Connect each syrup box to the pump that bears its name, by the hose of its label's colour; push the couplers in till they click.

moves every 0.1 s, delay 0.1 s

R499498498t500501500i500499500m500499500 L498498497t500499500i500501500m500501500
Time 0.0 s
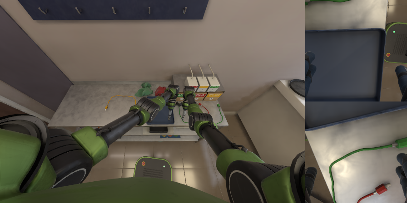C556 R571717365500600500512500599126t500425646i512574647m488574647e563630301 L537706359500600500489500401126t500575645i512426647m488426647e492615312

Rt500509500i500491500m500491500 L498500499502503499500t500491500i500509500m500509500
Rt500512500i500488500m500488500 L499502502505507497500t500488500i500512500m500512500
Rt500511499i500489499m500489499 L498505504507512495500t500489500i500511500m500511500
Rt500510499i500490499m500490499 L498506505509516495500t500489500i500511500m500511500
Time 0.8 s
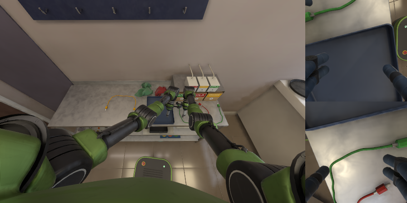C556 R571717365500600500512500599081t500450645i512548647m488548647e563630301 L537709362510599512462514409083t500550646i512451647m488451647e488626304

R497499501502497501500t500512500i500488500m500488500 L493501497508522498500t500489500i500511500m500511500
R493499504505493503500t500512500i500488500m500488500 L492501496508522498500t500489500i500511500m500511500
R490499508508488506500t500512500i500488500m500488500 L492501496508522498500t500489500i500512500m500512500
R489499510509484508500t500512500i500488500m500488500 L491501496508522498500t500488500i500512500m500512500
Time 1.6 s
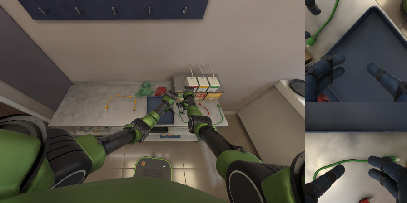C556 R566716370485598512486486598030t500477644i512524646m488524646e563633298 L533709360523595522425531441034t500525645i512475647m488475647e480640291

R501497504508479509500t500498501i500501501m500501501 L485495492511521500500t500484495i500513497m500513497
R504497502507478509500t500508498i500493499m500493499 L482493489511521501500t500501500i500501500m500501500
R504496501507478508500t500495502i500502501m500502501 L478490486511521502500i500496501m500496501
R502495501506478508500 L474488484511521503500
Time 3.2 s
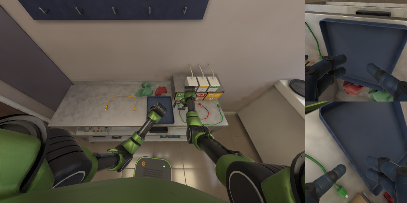C556 R555706370452587507419453534032t500475646i512523646m488523646e560643286 L509696346528590533404527508031t500525645i512476647m488476647e456656261

R483491492510477499500
R484491492510477498500
R484492492510477498500
R485493492510477497500
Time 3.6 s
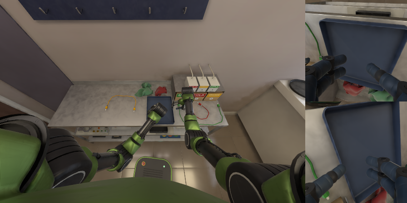C556 R550704368452588504413452507032t500475646i512523646m488523646e558646281 L509696346528590533404527508031t500525645i512476647m488476647e456656261

R486493492510478497500
R487494492510478496500
R488493492510478495500
R489493491510478495500
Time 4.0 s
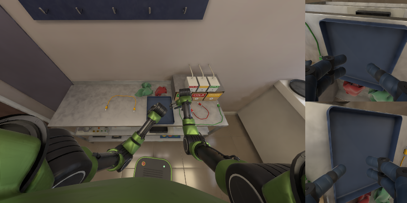C556 R546702366455589502412456480032t500475646i512523646m488523646e556649275 L509696346528590533404527507031t500525645i512476647m488476647e456656261

R491492491510478494500
R493492491510478494500
R495491491509478493500
R496490491509478492500
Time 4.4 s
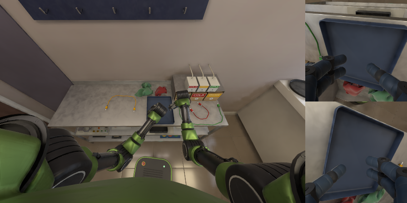C556 R544700363461592501418466455032t500475646i512523646m488523646e554652269 L509696346528590533404527507031t500525645i512476647m488476647e456656261

R497489491508478491500
R499488491508479490500
R501489492507480491500
R503490492506483491500
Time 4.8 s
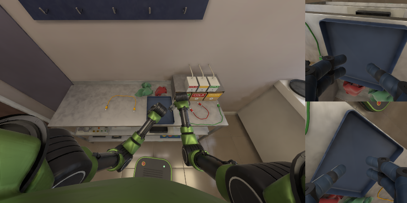C556 R544696361470596501428478434032t500475646i512523646m488523646e554653263 L509696346528590533404527507031t500525645i512476647m488476647e456656261

R503492495504488494500
R502495496502493496500
hold
hold
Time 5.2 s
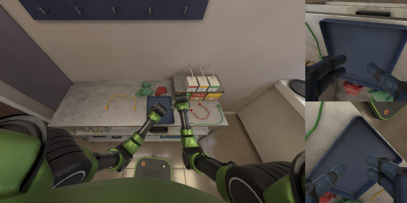C556 R545695360476597501434485426032t500475646i512523646m488523646e554654261 L509696347528590533404527507031t500525645i512476647m488476647e456656261

hold
hold
hold
hold
R499499498 L499499498
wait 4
R500499499 B501495501
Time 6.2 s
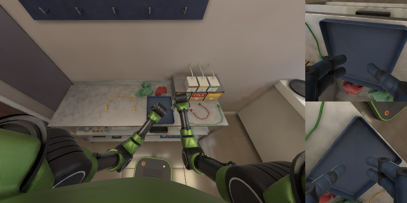C556 R544695359476597501434485426032t500475646i512523646m488523646e554654261 L509696346528590533404527507031t500525645i512476647m488476647e456656261

B503487502
B505479504
B507471505
B508463506
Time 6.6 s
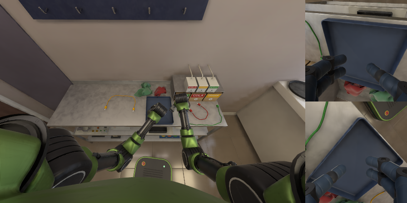C556 R546694360476597501434485426032t500475646i512523646m488523646e558654262 L510696346528590533404527508031t500525645i512476647m488476647e460656262

B510456507
B511451508
B513446509
B514442510
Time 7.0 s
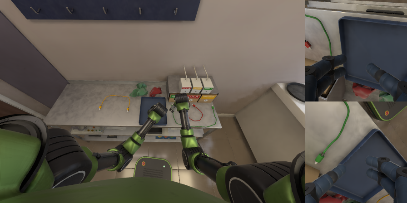C556 R545694360476597501434485426032t500475646i512523646m488523646e557654262 L509696346528590533404527508031t500525645i512476647m488476647e460656261

B514439510
B514437511
B515436511
B515436511
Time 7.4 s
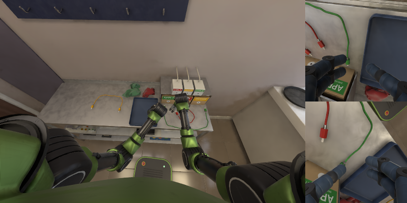C556 R545694360476597501434485426032t500475646i512523646m488523646e557654262 L509696346528590533404527507031t500525645i512476647m488476647e460656261

B515437510
B514440510
B513444510
B512448509
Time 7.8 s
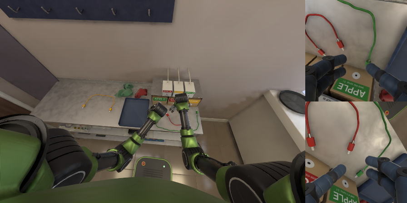C556 R544695359476597501434485426032t500475646i512523646m488523646e556654261 L509696346527591533404526507031t500525645i512476647m488476647e458656261

B511453508
B509460507
B507467505
B506474504
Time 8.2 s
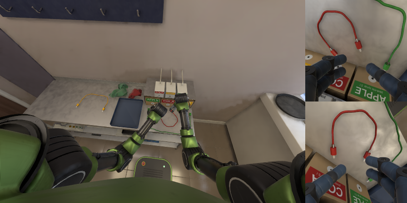C556 R544695359476597501434484426032t500475646i512523646m488523646e554654261 L508696346527591533404526507031t500525645i512476647m488476647e456656261

B504482503
B502491502
hold
hold
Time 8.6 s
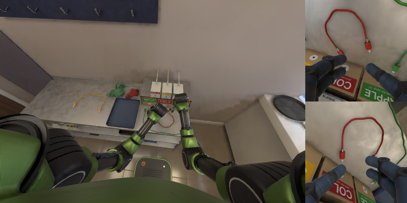C556 R543695359476597501435484426032t500475646i512523646m488523646e552654261 L508696346527591533404526507031t500525645i512476647m488476647e454656261

hold
hold
hold
hold
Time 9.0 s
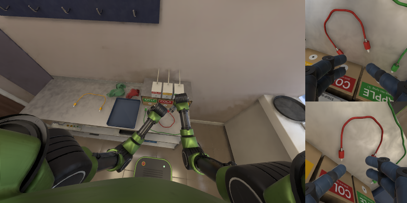C556 R545694359476597501434485426032t500475646i512523646m488523646e554654261 L509696346528590533404527507031t500525645i512476647m488476647e457656261

hold
hold
hold
R498508503501500499500 L497503501499499500500
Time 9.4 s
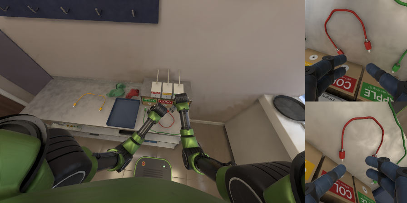C556 R544695359476597501434485426032t500475646i512523646m488523646e553654261 L509696346527590533404527507031t500525645i512476647m488476647e456656261

R497518509501500498500 L495507503498498500500
R497530519502501495500 L491513507496497500500
R496540527503502493500 L488517509494496499500
R494549527503502493500 L486521512493495499500
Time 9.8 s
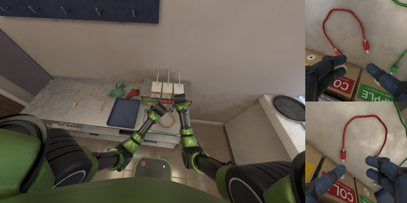C556 R544701364479598503434487426032t500475646i512523646m488523646e553653265 L507699348527591531404527505031t500525645i512476647m488476647e457656263

R493553523503501494500 L484523513492495499500
R493548515 L485521512493495499500
R494539508 L487518509495496500500
R496527502 L491513507497497500500
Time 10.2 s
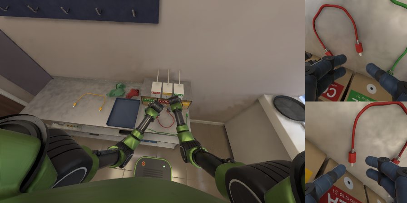C556 R542717370485599505432493427032t500475646i512523646m488523646e551651270 L503706351527593524404528497031t500525645i512476647m488476647e458655266

R498517500 L495509504
R498509499 L497505502499499500500
R499504499
hold
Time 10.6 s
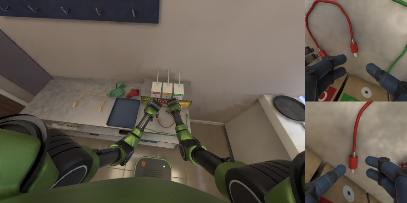C556 R541723371485599506432494427032t500475646i512523646m488523646e550651271 L501709353526594523404528495031t500525645i512476647m488476647e458655268

hold
hold
R500507502500498500500
R500514504501497500500
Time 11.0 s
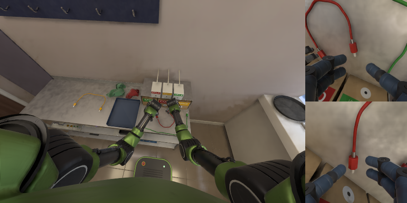C556 R541723371485599506432494427032t500475646i512523646m488523646e551650271 L501709353526594523404528495031t500525645i512476647m488476647e458655268

R499520505501496500500
R498523505
R497522503500498500500
R497519501
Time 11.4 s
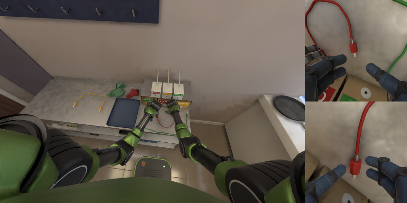C556 R541730373485599505435494424032t500475646i512523646m488523646e550649275 L501709353526594523404528495031t500525645i512476647m488476647e458655268

R498514500
R499509500
hold
hold
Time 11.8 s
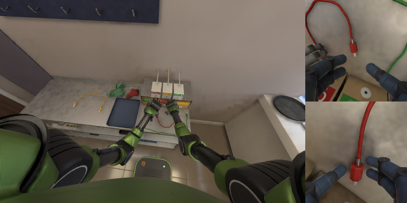C556 R541733374485599506435495424030t500476645i512523646m488523646e550648277 L501709353526594523404528495031t500525645i512476647m488476647e458655268

hold
Rt500504500i500495500m500495500
hold
Ri500495500m500495500
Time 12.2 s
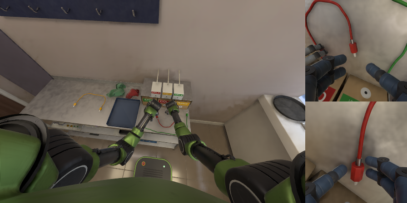C556 R541733374485599506435495424025t500478645i512520647m488520647e550648277 L501709354526594523404528495031t500525645i512476647m488476647e458655268

Rt500503501i500495500m500495500
Rt500503501i500495500m500495500
R499503496t500504500i500495500m500495500
Rt500505500i500495500m500495500
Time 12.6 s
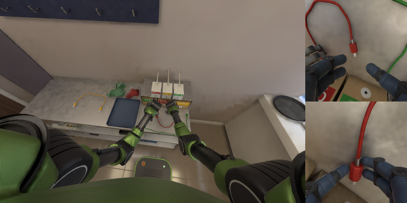C556 R541733375485599506435495424018t500480645i512515647m488515647e550648277 L501709354526594523404528495031t500525645i512476647m488476647e458655268

R499503496t500502500i500495500m500495500
Rt500505499i500496499m500496499
Rt500516493i500488495m500488495
Rt500527486i500481490m500481490
Rt500529484i500479489m500478488
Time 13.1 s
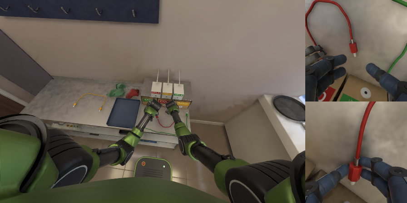C556 R540733374485599506435495424013t500482645i512513646m488513647e550648277 L501709354526594523404528495031t500525645i512476647m488476647e458655268

Ri500478490m500477489
Rt500527486
hold
R501499497501500500500 L503501499499501502500
R503494495 L508504500499503505500
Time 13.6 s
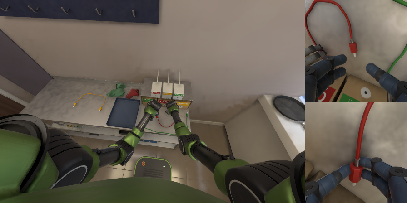C556 R540734374485599505435494424012t500484644i512512645m488513646e550648277 L501709353526594523404528495031t500525645i512476647m488476647e458655268

R508489490502499502500 L515505501498505510500
R515486483502499503500t500525488i500480491m500479490 L520503500496507514500
R523484481501498506500t500519492i500485494m500483493 L521508501496508515500
R531484483500497508500 L520519502497508514500
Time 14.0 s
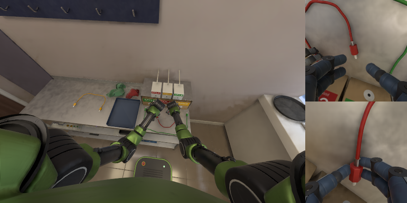C556 R543731370483598507436494423012t500484644i512512646m488513646e552651269 L505711354517597519401517499031t500525645i512476647m488476647e464652273

R535486490498497509500 L515528503498506510500
R533490496497497508500 L510530504
R527493499497498507500 L505525503
R519494499 L502518502
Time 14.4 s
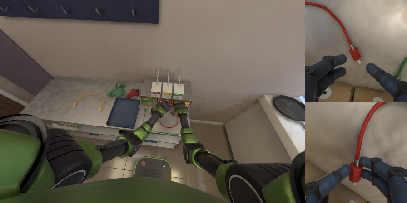C556 R553727368474596504439487422012t500484644i512513646m488513646e556652267 L509719355507599515400506505031t500525645i512476647m488476647e470649279

R511495498 L500511500500500500500
R506496498
hold
hold
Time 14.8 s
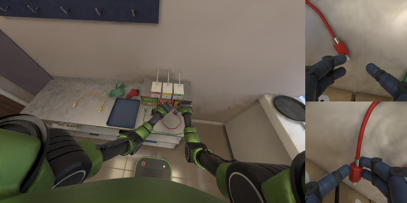C556 R557726367471596503440484421012t500484644i512513646m488513646e558652267 L510723355507599515400506505031t500525645i512476647m488476647e471649279

hold
hold
hold
R503499496500499502500 L503499498502495498500
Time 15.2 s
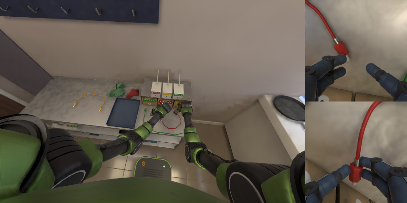C556 R557726367471596503440484421012t500484644i512513646m488513646e558652267 L510723355507599515400506505031t500525645i512476647m488476647e471649280

R507498493500499505500 L508499497505490496500
R513498490501498507500 L512504499509486493500
R515497489501498508500 L514507502512484491500
R514498489501498507500 L515501498510483491500
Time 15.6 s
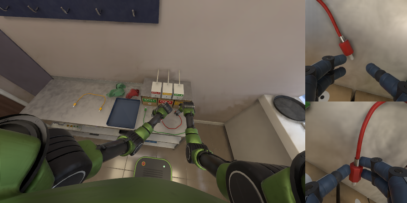C556 R561725365465594503443481420012t500484644i512513646m488513646e559653265 L513724356510596524401512493031t500525645i512476647m488476647e471649278

R511498491 L515491491506484493500
R506498494500500503500 L514479483498485499500
L511475479491488504500
L509487483487492507500
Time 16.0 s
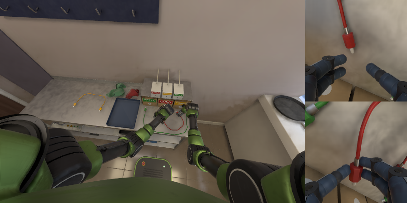C556 R563725363461592503444478420012t500484644i512513646m488513646e561653264 L518720352509596528404516477031t500525645i512476647m488476647e472649278

L505505490488495507500
L503514496491497505500
L501513499494499503500
L499508500
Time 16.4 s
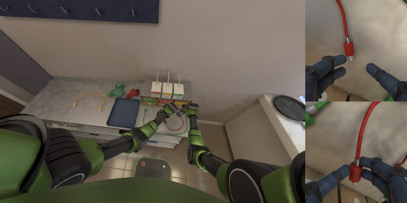C556 R563725363460592503444478420012t500484644i512513646m488513647e560653264 L519722350502599517404507472031t500525645i512476647m488476647e478645283

R499499499
hold
hold
hold
